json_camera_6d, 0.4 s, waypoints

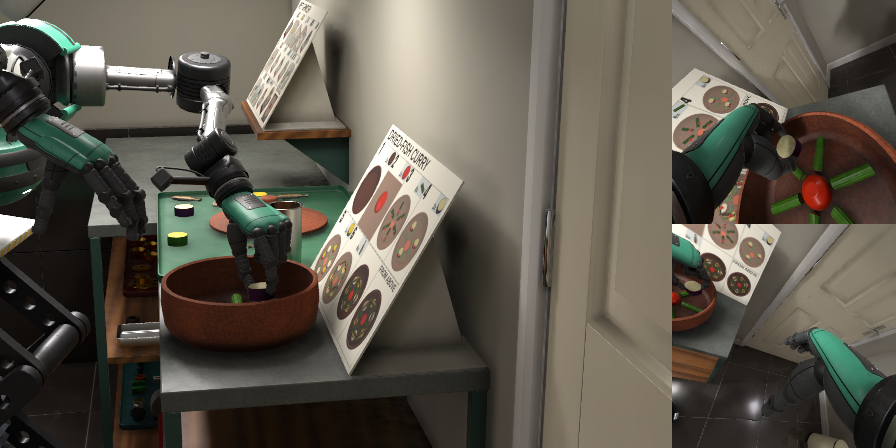R -289 2 1243, 1 96 27, 100 2 -9, 96, tips 15 -12 123, 21 106 124, 4 106 125, -13 107 122, -28 104 102. L -109 87 1538, 14 99 10, -62 1 78, 22, tips 15 -21 124, 15 -71 125, 7 -45 62, -10 -43 56, -22 -42 51. Base. Camera 582, 0 -96 -27
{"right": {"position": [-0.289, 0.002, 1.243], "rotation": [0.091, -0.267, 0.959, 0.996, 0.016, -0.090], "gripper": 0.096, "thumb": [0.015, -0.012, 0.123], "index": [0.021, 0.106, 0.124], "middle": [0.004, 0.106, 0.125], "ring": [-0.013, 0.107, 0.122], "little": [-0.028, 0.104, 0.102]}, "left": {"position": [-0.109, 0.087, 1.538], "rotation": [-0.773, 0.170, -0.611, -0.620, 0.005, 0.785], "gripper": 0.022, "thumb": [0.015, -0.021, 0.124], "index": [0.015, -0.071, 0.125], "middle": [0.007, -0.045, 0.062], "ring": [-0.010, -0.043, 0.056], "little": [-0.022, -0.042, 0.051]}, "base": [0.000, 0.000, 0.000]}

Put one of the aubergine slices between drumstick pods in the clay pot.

{"right": {"position": [-0.288, 0.002, 1.243], "rotation": [0.091, -0.267, 0.959, 0.996, 0.016, -0.090], "gripper": 0.096, "thumb": [0.015, -0.012, 0.123], "index": [0.021, 0.106, 0.124], "middle": [0.004, 0.106, 0.125], "ring": [-0.013, 0.107, 0.122], "little": [-0.028, 0.104, 0.102]}, "left": {"position": [-0.102, 0.131, 1.547], "rotation": [-0.773, 0.168, -0.612, -0.620, 0.005, 0.785], "gripper": 0.007, "thumb": [0.016, -0.031, 0.122], "index": [0.016, -0.061, 0.123], "middle": [0.007, -0.045, 0.062], "ring": [-0.010, -0.043, 0.056], "little": [-0.021, -0.041, 0.052]}, "base": [0.000, 0.000, 0.000]}
